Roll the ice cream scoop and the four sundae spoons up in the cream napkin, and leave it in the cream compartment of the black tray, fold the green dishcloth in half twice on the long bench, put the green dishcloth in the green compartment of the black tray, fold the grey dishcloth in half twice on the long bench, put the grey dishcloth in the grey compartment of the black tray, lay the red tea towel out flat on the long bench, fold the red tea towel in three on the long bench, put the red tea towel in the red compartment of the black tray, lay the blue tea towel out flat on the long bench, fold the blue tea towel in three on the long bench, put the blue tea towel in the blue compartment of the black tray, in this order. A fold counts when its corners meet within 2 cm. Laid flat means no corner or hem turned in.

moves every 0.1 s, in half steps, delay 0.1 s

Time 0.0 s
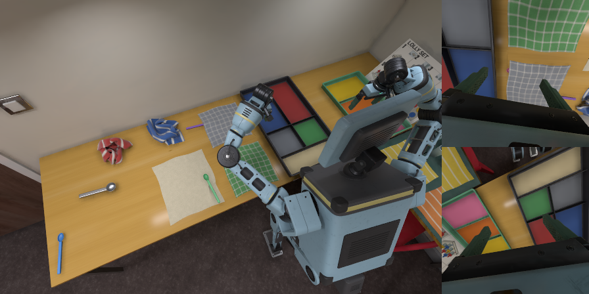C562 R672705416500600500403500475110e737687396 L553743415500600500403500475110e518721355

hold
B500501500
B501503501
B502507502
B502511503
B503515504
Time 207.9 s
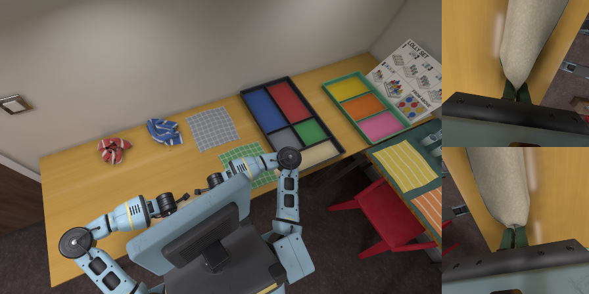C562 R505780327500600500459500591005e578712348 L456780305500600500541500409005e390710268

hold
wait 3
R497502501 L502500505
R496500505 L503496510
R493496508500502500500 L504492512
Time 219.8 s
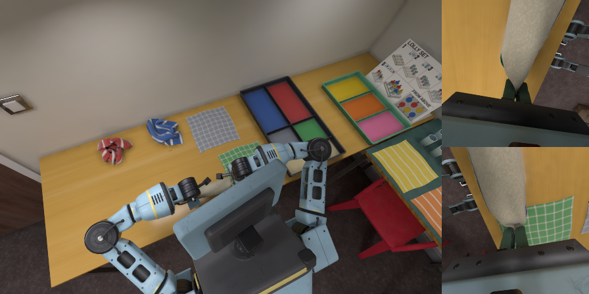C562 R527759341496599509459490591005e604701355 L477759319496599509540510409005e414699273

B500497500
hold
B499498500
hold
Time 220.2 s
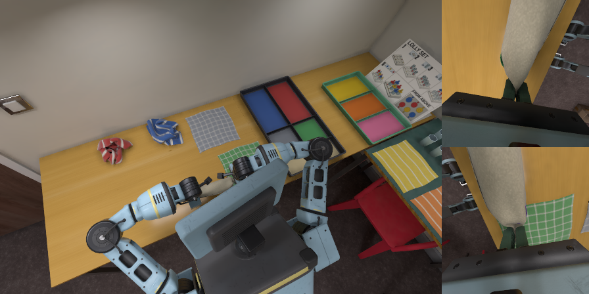C562 R528759341496599509459490591005e605701355 L478759319496599509540510409005e415699273

B500499500
hold
hold
B500499500
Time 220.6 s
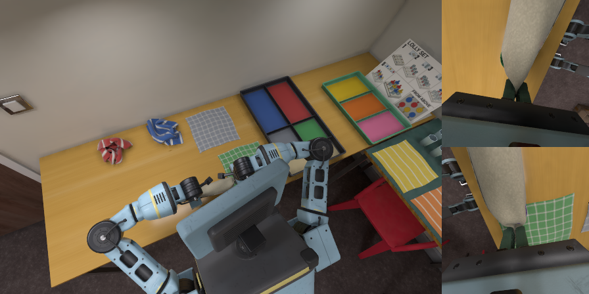C562 R529759341496599510459490591005e605701355 L479759319496599509540510409005e416699273

hold
B500499500
B500498500
B500498500
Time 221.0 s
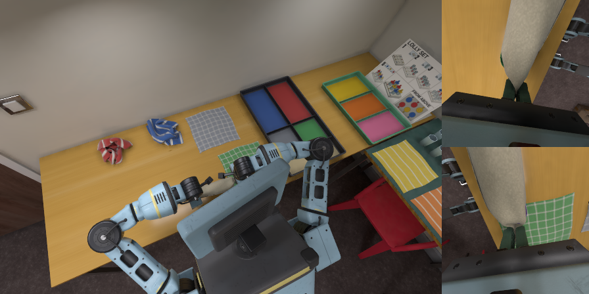C562 R529759342496599510459490591005e606701355 L479759319496599509540510409005e416699273

B500497500
B500497500
B500497500
B500496500
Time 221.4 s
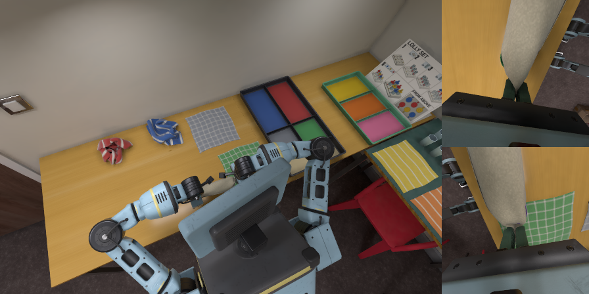C562 R530759342496599510459490591005e607701356 L480759320496599509540510409005e417699274

B500496500
B500496500
B499495500
B499495500
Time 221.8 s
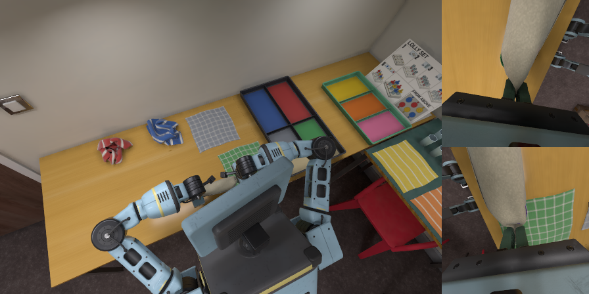C562 R532759343496599509459490591005e608701357 L482759321496599509540510409005e419699274

B500495500
B500495500
B500495500
B500495500
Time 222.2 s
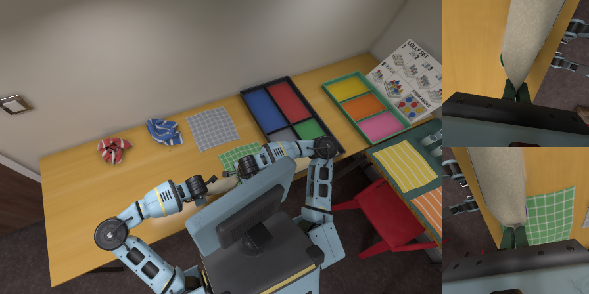C562 R534759343496599510459490591005e610701357 L484759321496599509540510409005e421699275

B500495500
B500494500
B500494500
B500495500
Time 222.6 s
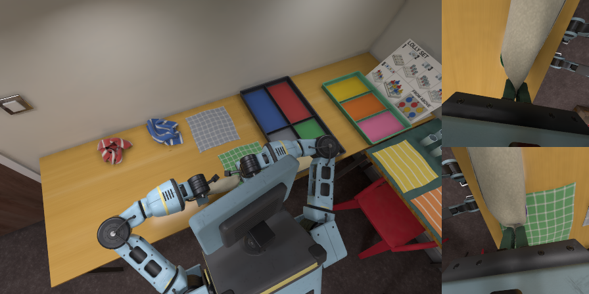C562 R536759344496599510459490591005e613701358 L486759322496599509540510409005e423699276

B499495500
B499495500
B500495500
B500496500
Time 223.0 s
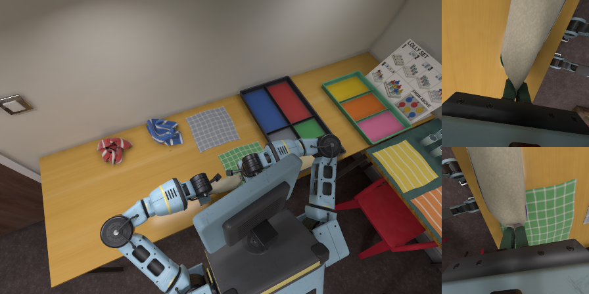C562 R538759345496599510459490591005e615701359 L488759323496599509540510409005e425699277

B500496500
B500496500
B500496500
B500497500
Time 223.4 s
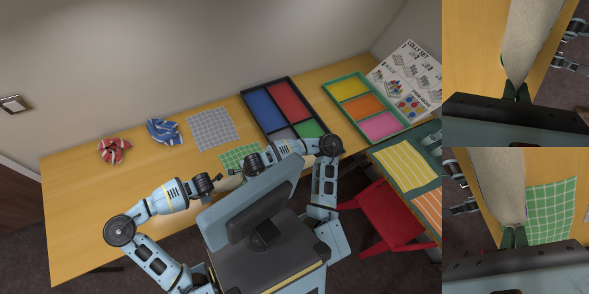C562 R540759346496599510459490591005e616701360 L490759324496599509540510409005e427699278

B500497500
hold
B500498500
hold
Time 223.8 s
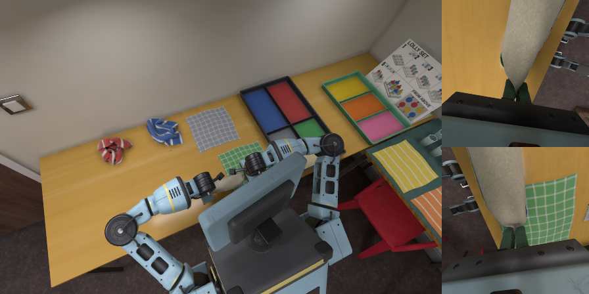C562 R541759346496599509459490591005e618701360 L491759324496599509540510409005e428699278

hold
hold
B500499501
hold
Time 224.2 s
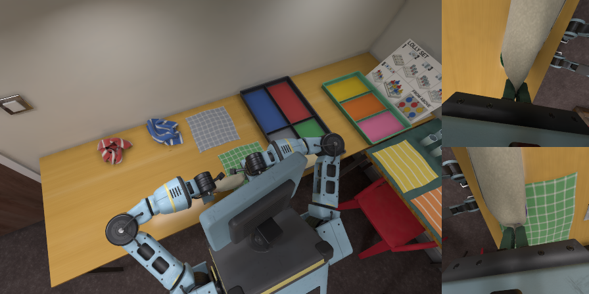C562 R541759346496599509459490591005e618701360 L491759324496599509540510409005e428699278

hold
B500499499
B500498499
B500498500
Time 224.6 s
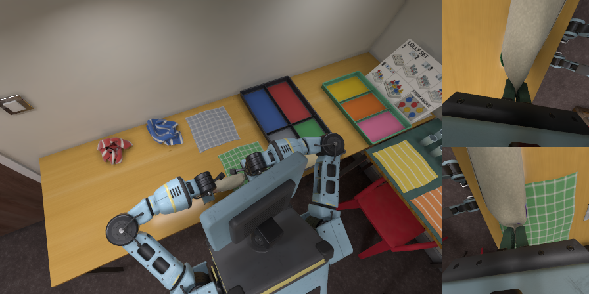C562 R541759347496599510459490591005e618701361 L491759324496599509541510409005e429699278

B500497501
B500497500
B499497500
B499496500
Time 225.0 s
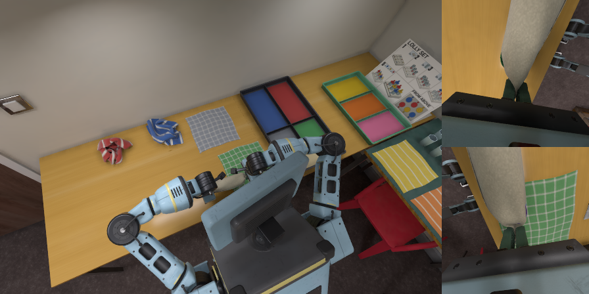C562 R542759347496599510459490591005e619701361 L493759325496599509541510409005e430699279

B500496500
B500496500
B500496500
B500495500
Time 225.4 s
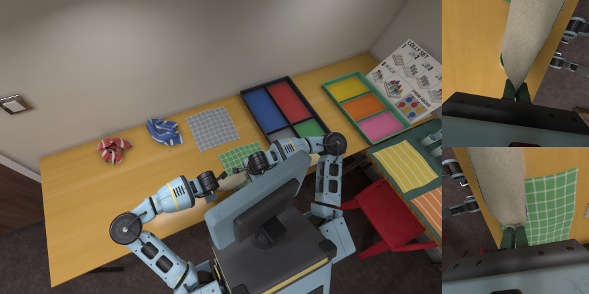C562 R544759348496599509459490591005e621701362 L494759325496599509541510409005e431699279

B500495500
B500495500
B500495500
B500494500
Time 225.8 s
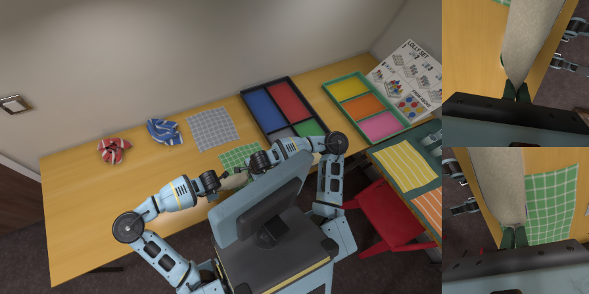C562 R546759348496599509459490591005e623701362 L496759326496599509541510409005e433699280

B500494500
B499495500
B499495500
B500495500
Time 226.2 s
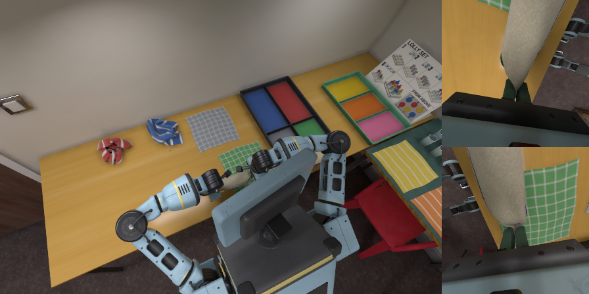C562 R548759349496599509459490591005e625701363 L498759327496599509541510409005e435699281

B500495500
B500495500
B500495500
B500495500
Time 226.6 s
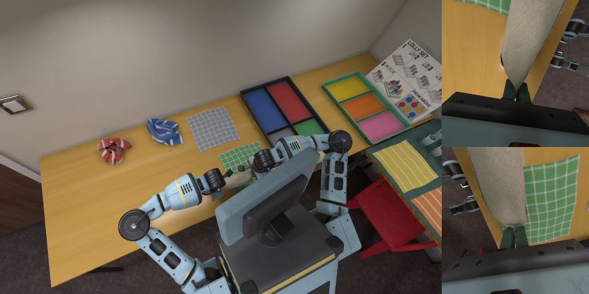C562 R550759350496599509459490591005e627701364 L500759328496599509541510409005e437699282

B500495500
B500496500
B500496500
B500497500
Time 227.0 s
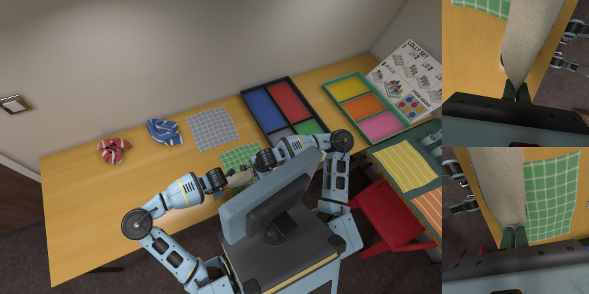C562 R552759351496599509459490591005e629701365 L502759329496599509541510409005e439699283

B500497500
B500497500
hold
B499498500
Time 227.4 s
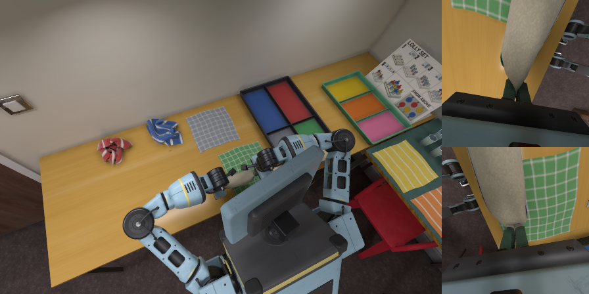C562 R553759352496599510459490591005e630701365 L504759329496599509541510409005e441699283

hold
hold
hold
hold
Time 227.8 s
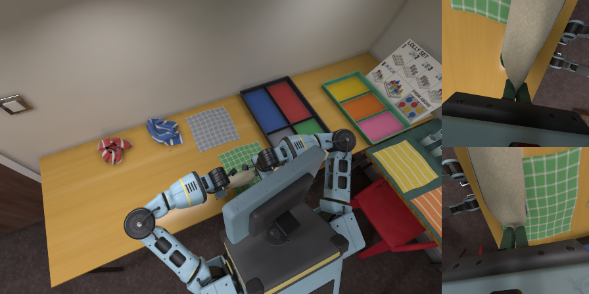C562 R554759351496599510459490591005e631701365 L504759329496599509541510409005e441699283

B501499500
hold
B500498500
hold
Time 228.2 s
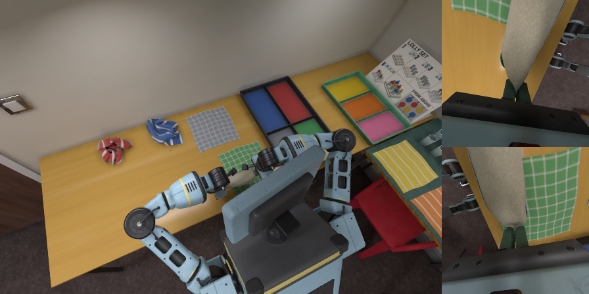C562 R554759352496599510459490591005e631701366 L504759330496599509541510409005e441699283

B500498500
B500497500
B500497500
B500497500
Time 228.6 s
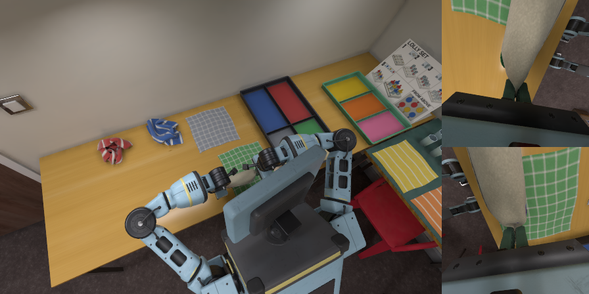C562 R555759352496599510459490591005e632701366 L505759330496599509541510409005e442699284

B499496500
B499496500
B500495500
B500495500
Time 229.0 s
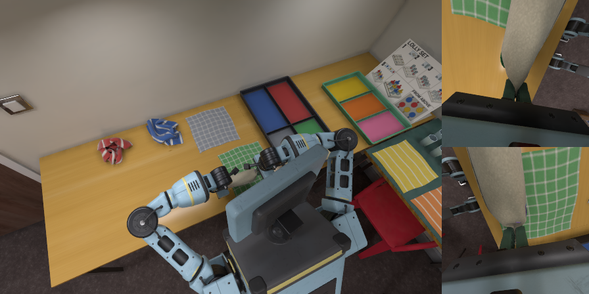C562 R557759353496599510459490591005e633701367 L507759330496599509541510409005e444699284

B500495500
B500495500
B500495500
B500495500
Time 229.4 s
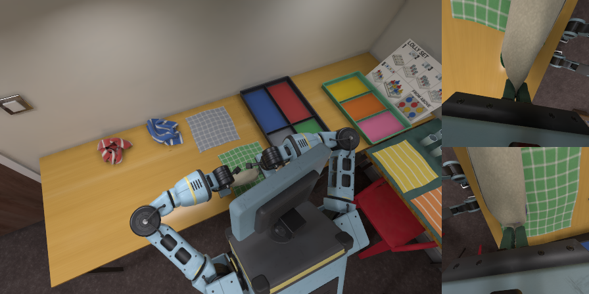C562 R559759353496599510459490591005e635701367 L509759331496599509541510409005e446699285

B500495500
B500495500
B500495500
B499494500
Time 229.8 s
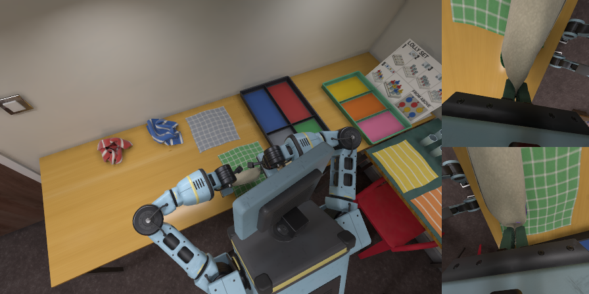C562 R561759354496599509459490591005e637701368 L511759332496599509541510409005e448699286

B499494500
B500495500
B500495500
B500496500
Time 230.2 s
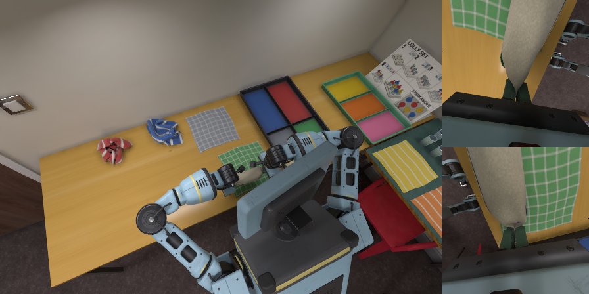C562 R563759355496599510459490591005e640701369 L513759333496599509541510409005e450699287

B500496500
B500496500
B500496500
B500496500
